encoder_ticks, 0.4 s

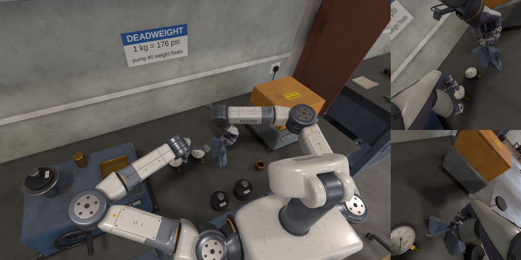R joints 105 7 -101 80 91 -104 142, 559 -10 1052, -6 20 -98, 29 -93 -21, 0, tips 13 41 124, 21 51 125, 3 51 125, -12 47 122, -27 49 109. L joints 124 65 -112 130 78 -63 52, 472 206 1093, 0 -1 -100, -96 29 0, 30, tips 15 -24 124, 21 -70 125, 4 -69 125, -12 -70 122, -28 -72 109. Torso joints 707. Base. Camera -92 311 1854, 68 -18 -72, -24 -97 1
3243,2132,899,2955,3083,866,3661,0,13,41,124,21,51,125,3,51,125,-12,47,122,-27,49,109,3457,2786,776,3522,2940,1332,2639,30,15,-24,124,21,-70,125,4,-69,125,-12,-70,122,-28,-72,109,707,0,0,2048

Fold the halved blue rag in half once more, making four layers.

3243,2132,899,2955,3083,866,3661,0,21,78,103,19,30,114,5,40,119,-12,48,122,-27,49,109,3457,2786,776,3522,2940,1332,2639,30,15,-25,124,21,-70,125,4,-69,125,-12,-70,122,-28,-72,109,707,0,0,2048
